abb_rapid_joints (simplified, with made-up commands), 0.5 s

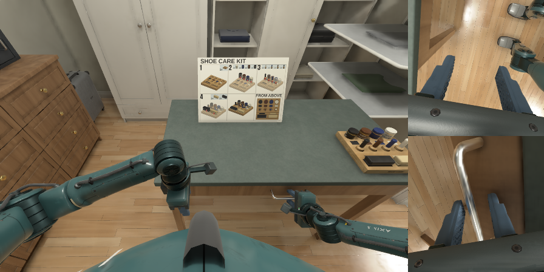R joints 32 60 -90 93 -29 -36 24, 432 -340 763, 75 1 -67, 67 1 75, 32. L joints 42 27 -66 115 53 -99 -15, 343 52 920, 0 -10 -99, -100 -1 0, 55. Torso joints 495. Base. Head 0 45. Camera 111 0 1426, 71 0 -71, 0 -100 0
T_ROB_R: MoveAbsJ [31.6,60.4,-90.0,93.4,-29.1,-36.0,23.5], v10, fine, tool0;
T_ROB_R: g_MoveTo 31.6;
T_ROB_L: MoveAbsJ [42.4,26.7,-66.5,114.9,52.6,-98.6,-14.8], v10, fine, tool0;
T_ROB_L: g_MoveTo 54.8;
Set_torso [495.5];
Set_base [0.0,0.0,0.0];
Set_head [0.0,45.1];

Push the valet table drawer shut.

T_ROB_R: MoveAbsJ [31.1,61.2,-90.0,94.7,-29.6,-36.6,23.8], v20, fine, tool0;
T_ROB_R: g_MoveTo 31.7;
T_ROB_L: MoveAbsJ [42.5,26.7,-66.4,116.4,52.9,-99.6,-13.6], v20, fine, tool0;
T_ROB_L: g_MoveTo 62.8;
Set_base [-0.1,-0.1,0.0];
Set_head [0.1,45.1];
